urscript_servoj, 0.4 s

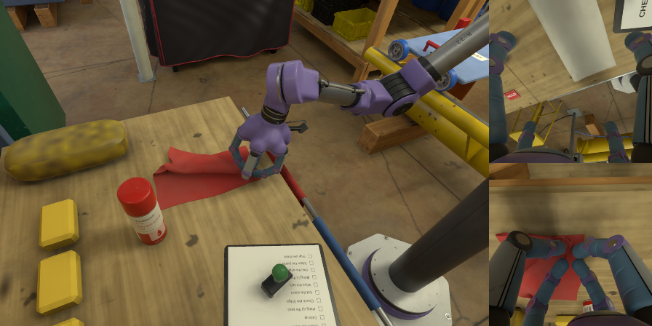R joints 28 14 86 55 -122 1, 684 -372 26, 26 -2 -97, 74 65 18, 22, tips 0 -24 174, 17 0 172, 0 17 172, -17 0 172. L joints 62 -1 52 106 154 -144, 756 277 177, -2 13 -99, 24 -96 -13, 195, tips 0 110 179, 110 0 179, 0 -110 179, -110 0 179. Camera 940 45 616, -33 -57 -75, -89 46 4
servoj([0.4871, 0.2498, 1.4973, 0.9627, -2.1380, 0.0130]) # right
rq_move(227) # right
set_thumb([0.000, -0.024, 0.174]) # right
set_index([0.017, 0.000, 0.172]) # right
set_middle([0.000, 0.017, 0.172]) # right
set_ring([-0.017, 0.000, 0.172]) # right
servoj([1.0790, -0.0243, 0.9106, 1.8496, 2.6859, -2.5050]) # left
rq_move(0) # left
set_thumb([0.000, 0.110, 0.179]) # left
set_index([0.110, 0.000, 0.179]) # left
set_middle([0.000, -0.110, 0.179]) # left
set_ring([-0.110, 0.000, 0.179]) # left

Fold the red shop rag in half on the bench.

servoj([0.5153, 0.2600, 1.5127, 1.0114, -2.2004, 0.0533]) # right
rq_move(196) # right
set_thumb([0.000, -0.032, 0.179]) # right
set_index([0.033, 0.000, 0.179]) # right
set_middle([0.000, 0.033, 0.179]) # right
set_ring([-0.032, 0.000, 0.179]) # right
servoj([1.0793, -0.0244, 0.9098, 1.8501, 2.6853, -2.5044]) # left
